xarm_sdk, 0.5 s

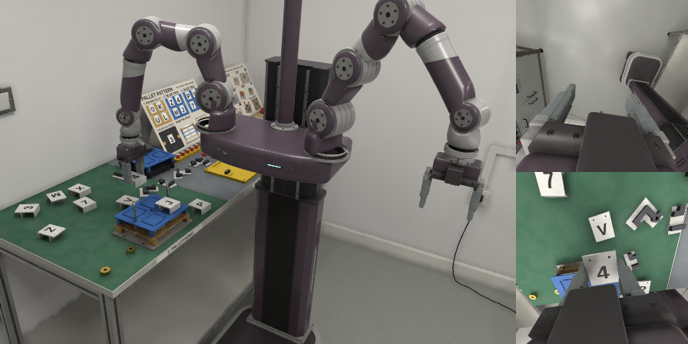R 164 -454 137, 0 0 -100, -100 -2 0, 52. L 173 528 324, 0 0 -100, 0 -100 0, 94. Base. Camera 1167 547 817, -80 -42 -43, -48 88 4
right.set_servo_cartesian([164.0, -453.6, 137.0, 179.7, -0.1, -88.6])
right.set_gripper_position(470)
left.set_servo_cartesian([173.1, 527.6, 323.9, -180.0, 0.0, 0.0])
left.set_gripper_position(850)
base.move(0.0, 0.0, 0.0)

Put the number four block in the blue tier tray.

right.set_servo_cartesian([184.9, -377.8, 121.5, 180.2, 0.3, -90.3])
right.set_gripper_position(380)
left.set_servo_cartesian([173.1, 528.9, 323.2, -180.1, 0.0, 0.0])
base.move(0.1, 0.0, 0.0)
